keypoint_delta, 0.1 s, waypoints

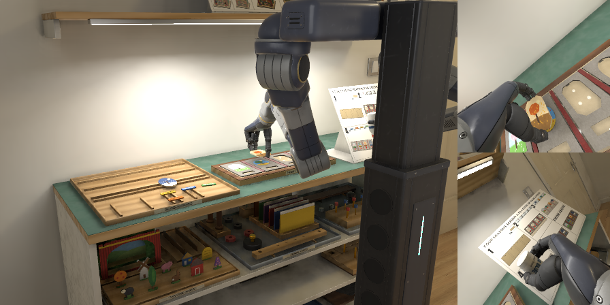R 526 333 1556, -81 22 55, 56 0 83, 33, tips 15 22 124, 23 70 125, 6 70 125, -10 42 57, -22 41 53. L 110 430 1508, 0 100 0, 50 0 -87, 75, tips 15 -1 125, 24 -91 125, 6 -90 125, -10 -42 58, -22 -41 53. Base. Camera 1337, 0 28 96, 100 1 0

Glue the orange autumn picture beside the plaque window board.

R499500500509500511493500488t501507499i499495500m500496499r500500500l500500500 L562509529495500516503499486t500493501i500502500m500504500r500500500l501501501 B501500500
